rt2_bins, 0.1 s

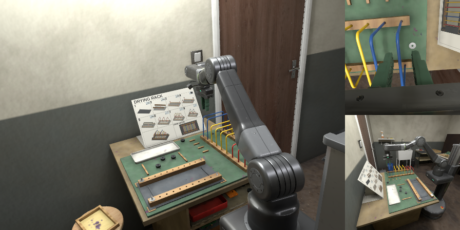R 748 -187 204, 0 0 -100, 100 0 0, 26. Base. Camera -362 469 690, 86 -35 -37, -41 -91 -10

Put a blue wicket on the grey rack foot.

0 128 128 120 128 128 126 194 128 128 128
